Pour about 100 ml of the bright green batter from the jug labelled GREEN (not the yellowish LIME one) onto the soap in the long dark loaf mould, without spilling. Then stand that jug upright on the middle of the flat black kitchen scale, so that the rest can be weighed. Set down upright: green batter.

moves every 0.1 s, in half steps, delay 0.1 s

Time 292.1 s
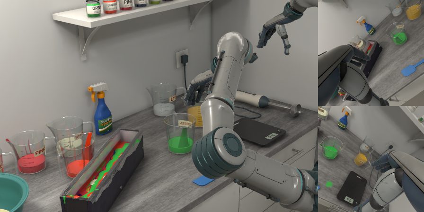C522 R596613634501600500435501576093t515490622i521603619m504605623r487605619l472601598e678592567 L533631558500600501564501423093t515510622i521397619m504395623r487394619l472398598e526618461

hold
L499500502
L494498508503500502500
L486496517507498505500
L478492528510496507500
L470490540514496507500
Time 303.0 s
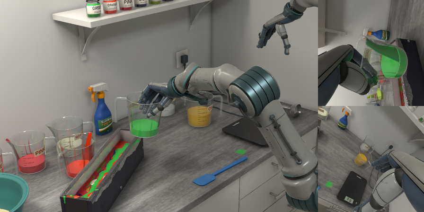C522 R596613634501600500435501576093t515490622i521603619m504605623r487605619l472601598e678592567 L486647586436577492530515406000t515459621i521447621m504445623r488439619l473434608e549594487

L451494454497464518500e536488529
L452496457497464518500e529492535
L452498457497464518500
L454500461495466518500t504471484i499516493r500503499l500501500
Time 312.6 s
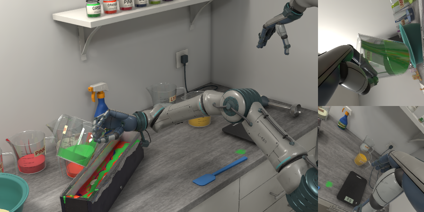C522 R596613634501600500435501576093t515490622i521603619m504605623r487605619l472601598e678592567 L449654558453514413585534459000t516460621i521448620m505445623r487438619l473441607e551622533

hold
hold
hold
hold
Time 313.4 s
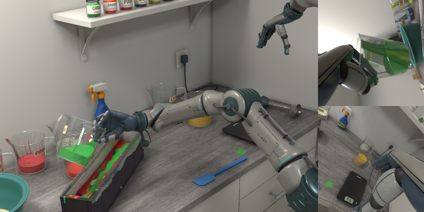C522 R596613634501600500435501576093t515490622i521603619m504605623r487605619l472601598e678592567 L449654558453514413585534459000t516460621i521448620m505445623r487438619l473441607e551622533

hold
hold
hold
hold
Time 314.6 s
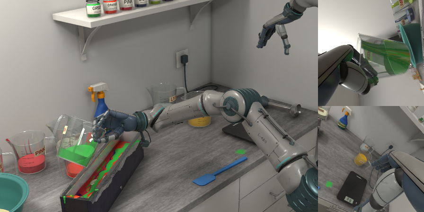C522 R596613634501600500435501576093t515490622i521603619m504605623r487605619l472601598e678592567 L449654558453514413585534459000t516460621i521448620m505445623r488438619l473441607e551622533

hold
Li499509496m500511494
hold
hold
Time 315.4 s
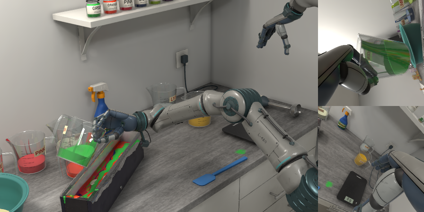C522 R596613634501600500435501576093t515490622i521603619m504605623r487605619l472601598e678592567 L449654558453514413585534459000t516460621i521448620m505445622r488438619l473441607e551622533

hold
hold
hold
hold
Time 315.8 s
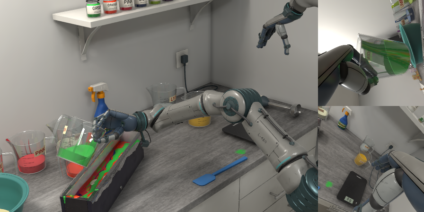C522 R596613634501600500435501576093t515490622i521603619m504605623r487605619l472601598e678592567 L449654558453514413585534459000t516460621i521448620m505445622r488438619l473441607e551622533

hold
hold
L500500500498500503500
L500502500495500504500
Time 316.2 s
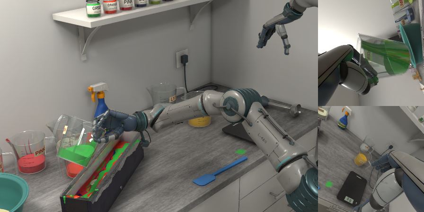C522 R596613634501600500435501576093t515490622i521603619m504605623r487605619l472601598e678592567 L449654558453514413585534459000t516460621i521448620m505445622r488438619l473441607e551622533

L502504501491500506500
L501506503488500511500
L499510504484500513500
L501512506480500515500
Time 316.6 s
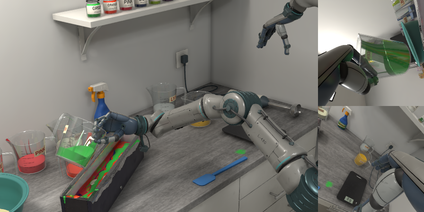C522 R596613634501600500435501576093t515490622i521603619m504605623r487605619l472601598e678592567 L449655558452504412583535456000t516460621i521448620m505445622r488438618l473441607e551625535

L501512506480500515500
L501512506481502514500
L501510503484500513500
L502510504484500513500
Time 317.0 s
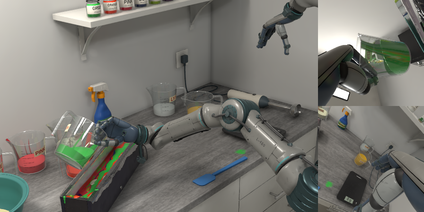C522 R596613635501600500435501576093t515490622i521603619m504605623r487605619l472601598e678592567 L449658559452487413579536451000t516460621i521448620m505445622r488438618l473441607e551632538

L502508504485500511500
L502508504489500509500
L502508504489500509500
L505508503489500509500
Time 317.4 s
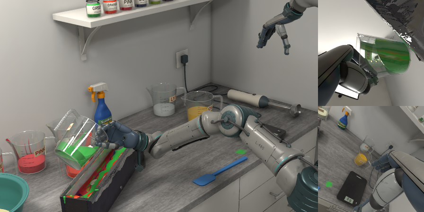C522 R596613635501600500435501576093t515490622i521603619m504605623r487605619l472601598e678592567 L449659560454475415577537447000t516460621i521448620m505445622r488438618l473441607e551637540

L505508503490500508500
L503506502492500509500
L503506502492500509500
L502504504489500509500
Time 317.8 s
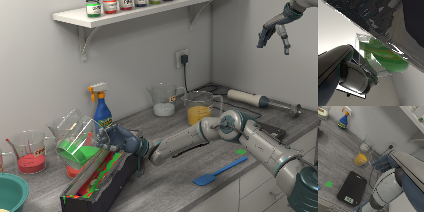C522 R596613634501600500435501576093t515490622i521603619m504605623r487605619l472601598e678592567 L450661561456466417575537445000t516460621i521448620m505445622r488438618l473441607e550642541

L502500504489500509500
L503496502490500508500e497506498
L505496503490500508500
L503496502493500507500
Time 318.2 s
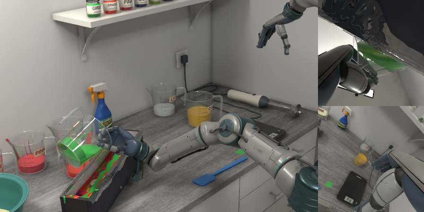C522 R596613635501600500435501576093t515490622i521603619m504605623r487605619l472601598e678592567 L450661562458457420573536442000t515460621i521448620m505445622r488439618l474442607e550645541

hold
L502496501498500503500
hold
hold
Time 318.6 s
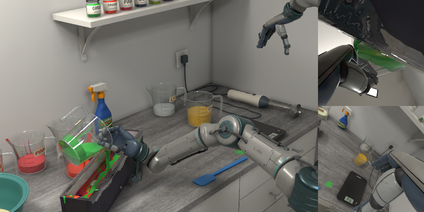C522 R596613635501600500435501576093t515490622i521603619m504605623r487605619l472601598e678592567 L451660563459453422572536440000t515460621i521448620m505445622r488440618l475442607e550646542

hold
Lt503470483r500503499l499500500
hold
hold
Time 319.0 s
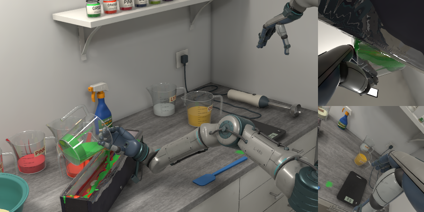C522 R596613634501600500435501576093t515490622i521603619m504605623r487605619l472601598e678592567 L451660563459453422572536440000t515460621i521448620m505445622r488440618l475442607e550646542

hold
hold
hold
Ll499501500
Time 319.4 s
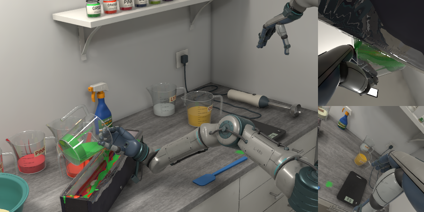C522 R596613634501600500435501576093t515490622i521603619m504605623r487605619l472601598e678592567 L451660563459453422572536440000t515460621i521448620m505445622r487440618l475442607e550646542

hold
hold
hold
hold
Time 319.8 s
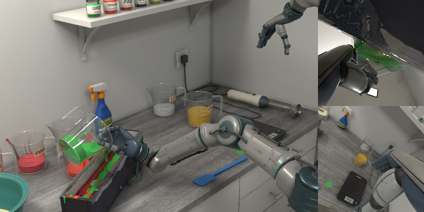C522 R596613634501600500435501576093t515490622i521603619m504605623r487605619l472601598e678592567 L451660563459453422572536440000t515460621i521448620m505445622r487440618l474442608e550646542

hold
hold
hold
Li499510496l498501500
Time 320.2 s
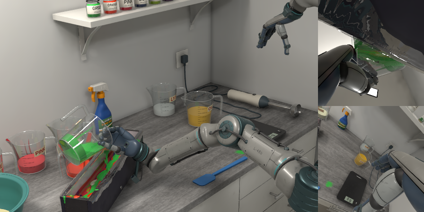C522 R596613634501600500435501576093t515490622i521603619m504605623r487605619l472601598e678592567 L451660563459453422572536440000t515460621i521448620m505445622r487440618l474442608e550646542

hold
hold
hold
Lt504470483i500512496l500501500
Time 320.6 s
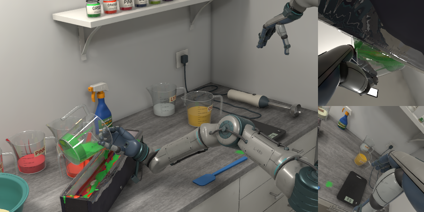C522 R596613634501600500435501576093t515490622i521603619m504605623r487605619l472601598e678592567 L451660562459453422572536440000t515460621i520448620m505445622r487440618l472443608e550646542

hold
hold
Li499508497l500501500
hold
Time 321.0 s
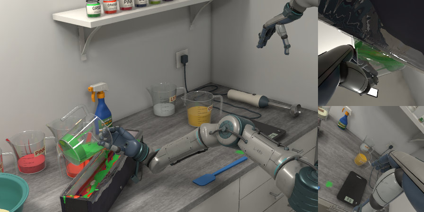C522 R596613634501600500435501576093t515490622i521603619m504605623r487605619l472601598e678592567 L451660562459453422572536440000t516460622i522449620m505445622r488440618l473443608e550646542

hold
hold
L499500497503500499500
L498500496507500497500
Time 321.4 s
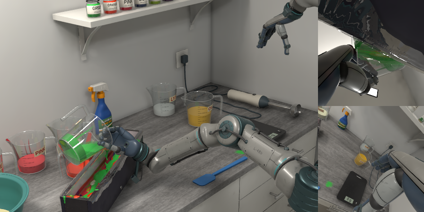C522 R596613634501600500435501576093t515490622i521603619m504605623r487605619l472601598e678592567 L451660562459453422572536440000t516460621i522448620m505445622r488440618l473443607e550646542

L496498495513500492500
L496494492518500488500
L494490491523500484500
L494484491524500483500t503470482r501502500l501501500
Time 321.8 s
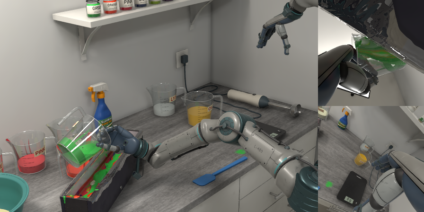C522 R596613635501600500435501576093t515490622i521603619m504605623r487605619l472601598e678592567 L450660561456465418575537444000t516460621i522448620m505445622r488440618l473443607e550643541

L496482492524500483500
L496482492523500484500
L497484493518500488500
L498488496513500492500
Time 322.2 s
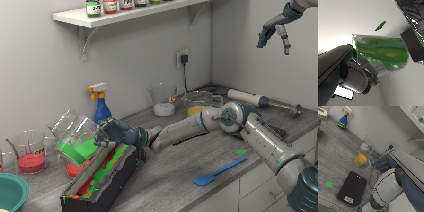C522 R596613634501600500435501576093t515490622i521603619m504605623r487605619l472601598e678592567 L448658559453485413579536451000t516460621i522448620m505445622r488440618l473443607e551634539

hold
L500498500503500499500
hold
hold
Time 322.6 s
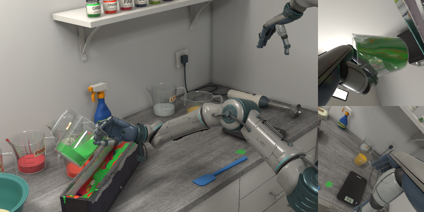C522 R596613635501600500435501576093t515490622i521603619m504605623r487605619l472601598e678592567 L448657559452491413580536452000t516460621i522448620m505445622r488440618l473443607e551631538

hold
hold
hold
hold
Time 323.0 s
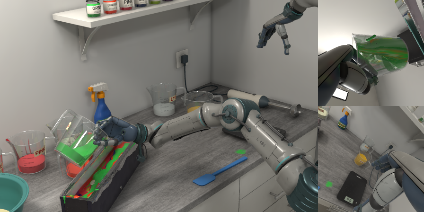C522 R596613634501600500435501576093t515490622i521603619m504605623r487605619l472601598e678592567 L448657559452491413580536452000t516460621i522448620m505445622r488440618l473443607e551631538

hold
hold
hold
hold
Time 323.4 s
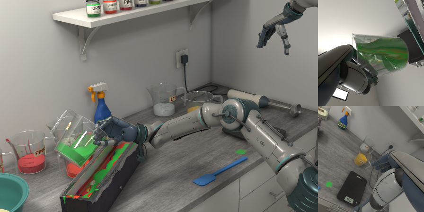C522 R596613634501600500435501576093t515490622i521603619m504605623r487605619l472601598e678592567 L448657559452490413580536452000t516460621i522448620m505445622r488440618l473443607e551631538

hold
Lt504470482m499510495r500503499l502501500
hold
hold
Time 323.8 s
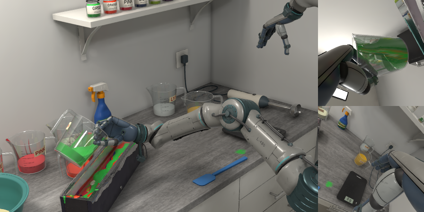C522 R596613634501600500435501576093t515490622i521603619m504605623r487605619l472601598e678592567 L448657559452490413580536452000t516460621i522448620m504445622r488440618l474443607e551631538

Lt504469482m500508497
hold
hold
hold
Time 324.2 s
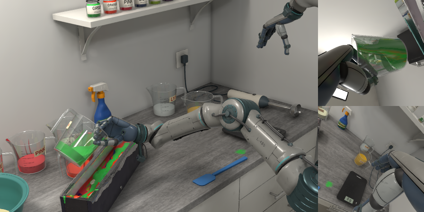C522 R596613634501600500435501576093t515490622i521603619m504605623r487605619l472601598e678592567 L448657559452490413580536452000t516460621i522448620m503445623r488441618l474443607e551631538

Lm501507497l499500500
hold
hold
Lm501508496l501500500
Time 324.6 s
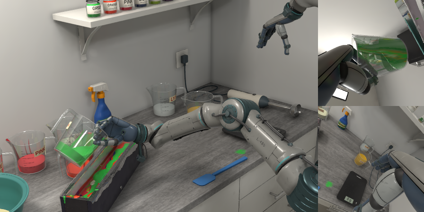C522 R596613634501600500435501576093t515490622i521603619m504605623r487605619l472601598e678592567 L448657559452490413580536452000t516460621i522448620m503445623r488441618l473443607e551631538

hold
hold
hold
hold
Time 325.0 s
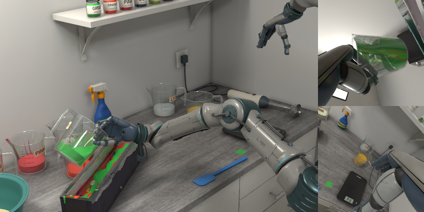C522 R596613634501600500435501576093t515490622i521603619m504605623r487605619l472601598e678592567 L448657559452490413580536452000t516460621i522448620m503445623r488441618l474443607e551631538

hold
hold
hold
hold
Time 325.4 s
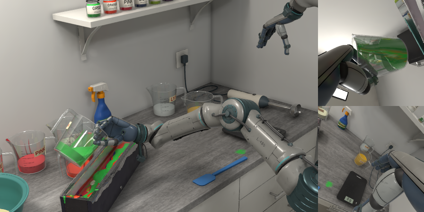C522 R596613634501600500435501576093t515490622i521603619m504605623r487605619l472601598e678592567 L448657559452490413580536452000t516460621i522448620m503445623r488441618l474443607e551631538

hold
hold
hold
Lm501509496r500501500l499501500
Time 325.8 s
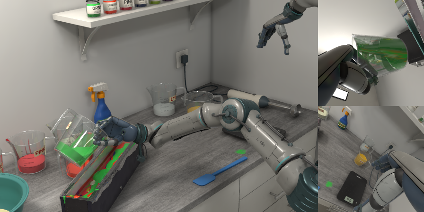C522 R596613634501600500435501576093t515490622i521603619m504605623r487605619l472601598e678592567 L448657559452490413580536452000t516460621i522448620m503445623r488441618l474443607e551631538

hold
hold
hold
Lm501510495r500503499
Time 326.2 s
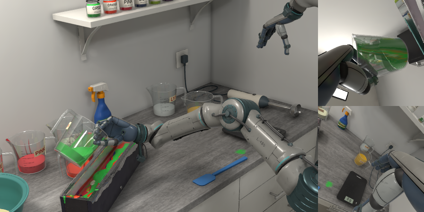C522 R596613634501600500435501576093t515490622i521603619m504605623r487605619l472601598e678592567 L448657559452491413580536452000t516460621i522448620m504445623r488440619l473443607e551631538

hold
hold
hold
hold
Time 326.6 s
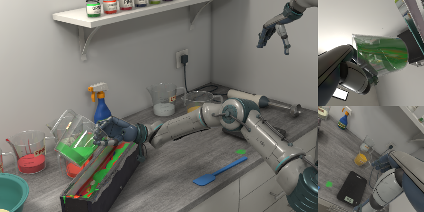C522 R596613634501600500435501576093t515490622i521603619m504605623r487605619l472601598e678592567 L448657559452491413580536452000t516460621i522448620m505445622r488440618l473443607e551631538

hold
Lm500510495l501501500
hold
hold
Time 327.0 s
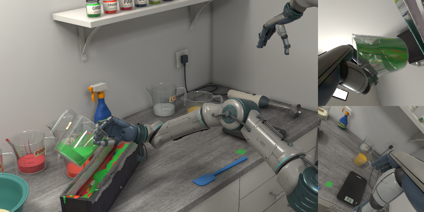C522 R596613634501600500435501576093t515490622i521603619m504605623r487605619l472601598e678592567 L448657559452490413580536452000t516460621i522448620m504445622r488440618l473444607e551631538

hold
hold
hold
hold
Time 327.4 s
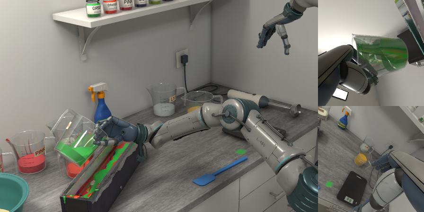C522 R596613634501600500435501576093t515490622i521603619m504605623r487605619l472601598e678592567 L448657559452490413580536452000t516460621i522448620m504445622r488441618l473444607e551631538

hold
hold
hold
hold
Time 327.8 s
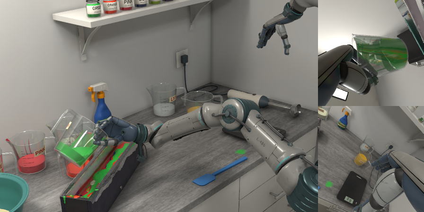C522 R596613634501600500435501576093t515490622i521603619m504605623r487605619l472601598e678592567 L448657559452490413580536452000t516460621i522448620m504445622r488441618l473444607e551631538

hold
hold
hold
hold
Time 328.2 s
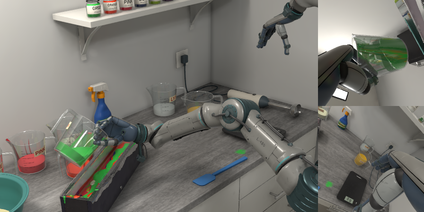C522 R596613634501600500435501576093t515490622i521603619m504605623r487605619l472601598e678592567 L448657559452490413580536452000t516460621i522448620m504445622r488441618l473444607e551631538

hold
hold
hold
hold
